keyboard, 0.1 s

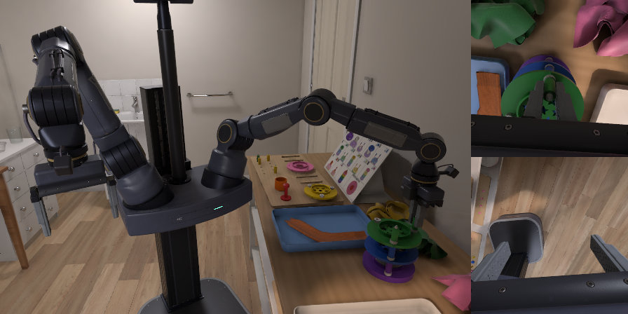R -309 311 525, 0 100 0, -87 0 -50, 110. L 507 487 771, 0 100 0, 10 0 -99, 14. Base. Camera 1410, -1 34 94, 100 3 0

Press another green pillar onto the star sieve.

L> z14
